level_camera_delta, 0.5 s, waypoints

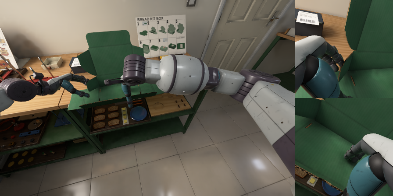R -105 443 434, -5 100 -5, -28 3 96, 119, tips 22 -14 152, 30 127 154, 6 130 154. L -334 419 465, 72 67 16, 22 0 -98, 75, tips 21 -11 153, 29 -107 154, 6 -106 154. Base. Camera 1319, 0 73 69, 100 0 0

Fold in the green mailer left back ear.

R500512497493499499499t500500500i500501500m502494502 L544496495500501500499t500501500i500503501m500500500 B500500500
